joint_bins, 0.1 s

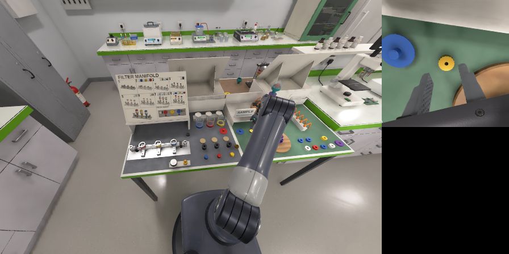R joints 36 69 44 0 68 -61, 569 -370 66, 0 0 -100, 42 -91 0, 39. Torso joints 528. Base. Head -6 49. Camera 19 144 751, 65 -7 -75, -11 -99 0

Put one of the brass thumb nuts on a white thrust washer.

128 128 128 128 128 128 90 128 128 128 128 128 128
